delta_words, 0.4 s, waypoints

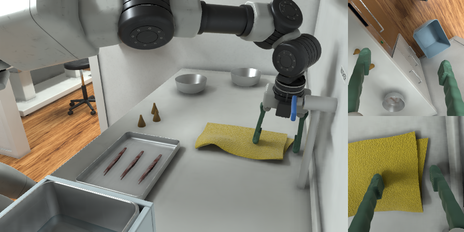R 258 392 639, 3 97 22, 92 6 -38, 86. L -319 132 947, 0 100 0, -40 0 92, 124. Camera 1318, -1 44 90, 100 3 0

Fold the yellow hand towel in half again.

R right 1 down 5 away 1 tipaway 0 open 1 L right 0
